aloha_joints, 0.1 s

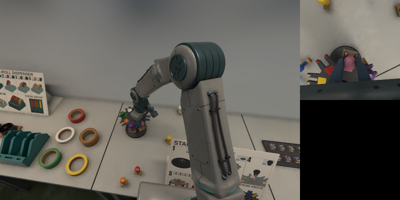R joints -19 36 17 110 -16 37 -16, 465 261 156, 0 1 -100, -88 47 1, 26. Torso joints 581. Base. Camera 4 160 814, 70 8 -71, 12 -99 0
[-0.335, 0.625, 0.298, 1.915, -0.279, 0.640, -0.272, 0.23, 0.581, 0.000, 0.000, 0.000]

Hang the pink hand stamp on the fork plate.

[-0.339, 0.635, 0.294, 1.911, -0.282, 0.633, -0.269, 0.00, 0.581, 0.000, 0.000, 0.000]
